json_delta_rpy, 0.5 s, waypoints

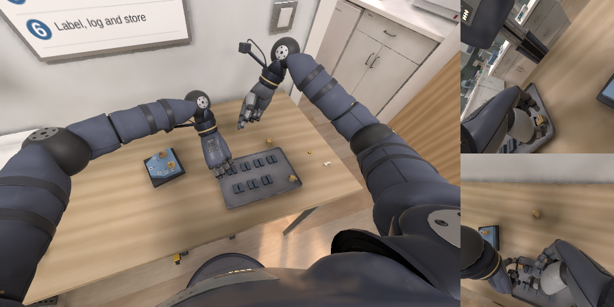R 500 -155 144, -65 56 -52, 64 2 -77, 11, tips 15 28 124, 15 66 126, 7 44 74, -10 40 66, -21 39 60. L 428 -61 30, 0 -21 -98, 100 1 0, 17, tips 15 -24 124, 15 -69 125, 6 -43 73, -10 -40 66, -21 -39 59. Base. Camera 121 -19 551, 56 -15 -81, -26 -97 0

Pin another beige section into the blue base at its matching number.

{"right": {"position": {"x": 0.0, "y": -0.3, "z": 0.1}, "grip": 0.11, "thumb": {"thumb_x": -0.2, "thumb_y": 0.6, "thumb_z": 0.0}, "index": {"index_x": -0.1, "index_y": -0.2, "index_z": 0.0}, "middle": {"middle_x": -0.1, "middle_y": 0.1, "middle_z": 0.1}, "ring": {"ring_x": 0.0, "ring_y": -0.1, "ring_z": 0.0}, "little": {"little_x": 0.2, "little_y": 0.1, "little_z": 0.0}}, "left": {"position": {"x": 0.1, "y": -3.4, "z": -12.4}, "rotation": {"roll": 0.0, "pitch": -0.1, "yaw": 0.0}, "grip": 0.16, "thumb": {"thumb_x": -0.1, "thumb_y": -2.6, "thumb_z": 0.0}, "index": {"index_x": -0.5, "index_y": 2.1, "index_z": 0.0}, "middle": {"middle_x": -0.1, "middle_y": -0.1, "middle_z": 0.3}, "ring": {"ring_x": -0.1, "ring_y": 0.3, "ring_z": -0.3}, "little": {"little_x": -0.4, "little_y": -0.7, "little_z": -0.3}}}
